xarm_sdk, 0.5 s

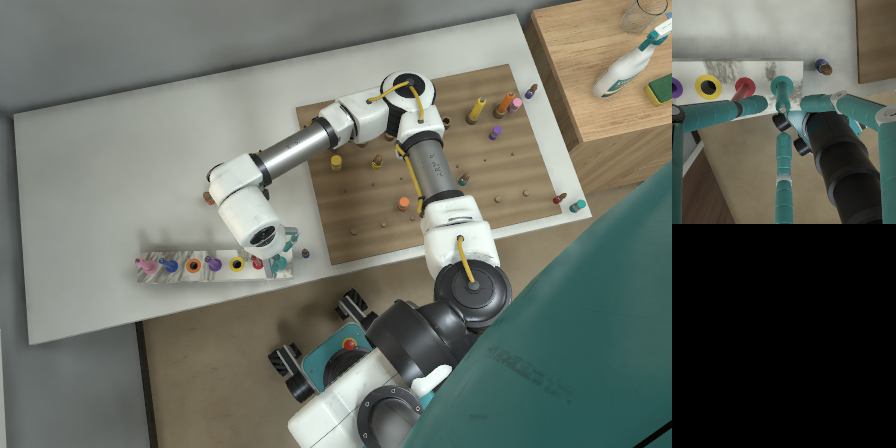R 344 -27 140, -2 -1 -100, -92 -40 2, 35, tips 0 -24 199, 21 12 199, -21 12 199. Base. Camera 91 1 1212, 20 -16 -97, -62 -79 0
arm.set_servo_cartesian([344.1, -26.7, 139.7, 178.9, -0.2, -66.3])
arm.set_gripper_position(170)
arm.move_thumb(0.0, -24.1, 199.0)
arm.move_index(20.6, 12.1, 199.0)
arm.move_middle(-20.7, 11.9, 199.1)
base.move(0.0, 0.0, 0.0)

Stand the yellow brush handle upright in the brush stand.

arm.set_servo_cartesian([344.5, -104.1, 171.2, 178.9, -0.3, -66.3])
arm.set_gripper_position(226)
arm.move_thumb(0.0, -30.1, 199.0)
arm.move_index(25.1, 14.6, 199.0)
arm.move_middle(-25.7, 14.9, 199.1)
base.move(0.1, -0.1, 0.0)
